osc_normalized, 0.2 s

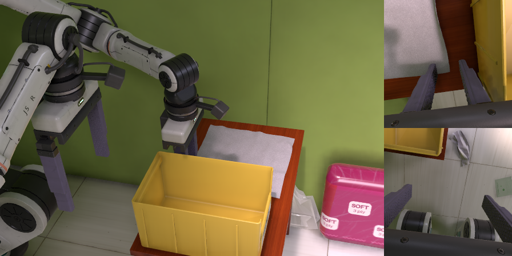R 371 32 553, 0 0 -100, 0 -100 0, 128. L 476 263 377, 0 3 -100, -4 -100 -3, 40. Camera 752 -518 1107, -26 76 -59, 96 28 -6

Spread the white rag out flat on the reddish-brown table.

[0.000, 0.000, 0.000, 0.000, 0.000, 0.000, -1.00, -0.003, -0.003, -0.065, 0.000, 0.000, 0.000, 0.37]
